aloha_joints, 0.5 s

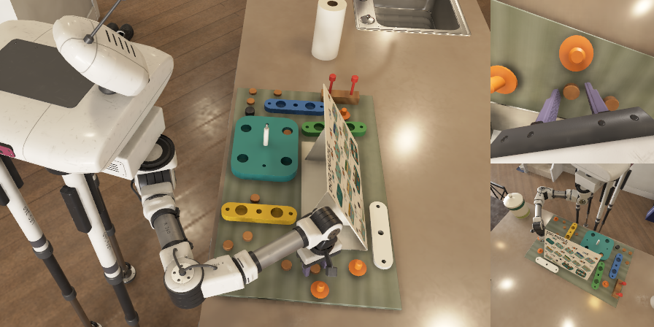R joints 58 95 -85 106 -84 93 -86, 726 -37 25, 0 1 -100, -72 -70 0, 47. Torso joints 629. Base. Camera 742 -720 1226, -20 62 -76, 95 32 1
[1.006, 1.653, -1.481, 1.846, -1.464, 1.629, -1.496, 0.43, 0.629, 0.000, 0.000, 0.000]

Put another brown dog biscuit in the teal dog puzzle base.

[1.005, 1.653, -1.481, 1.846, -1.464, 1.630, -1.496, 0.36, 0.629, 0.000, 0.000, 0.000]
